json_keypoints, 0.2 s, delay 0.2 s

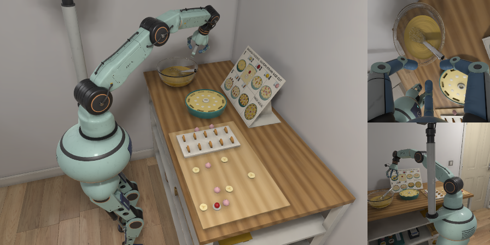R 548 392 257, -20 37 -91, 44 -79 -42, 49, tips 0 -32 134, 28 16 134, -28 16 134. Base. Camera 104 -980 921, 21 74 -63, 96 -27 0
{"arm": {"points": [571.5, 348.1, 365.9, 532.8, 419.6, 271.1, 563.5, 364.9, 242.4], "thumb": [0.0, -32.4, 133.9], "index": [28.3, 15.8, 134.0], "middle": [-28.3, 16.4, 134.0]}, "base": [0.0, 0.0, 0.000]}

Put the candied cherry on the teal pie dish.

{"arm": {"points": [571.6, 348.2, 365.7, 512.5, 455.8, 289.9, 583.7, 328.9, 223.3], "thumb": [0.0, -80.6, 146.8], "index": [66.6, 38.9, 147.1], "middle": [-66.7, 38.6, 147.2]}, "base": [-0.1, -0.2, 0.000]}
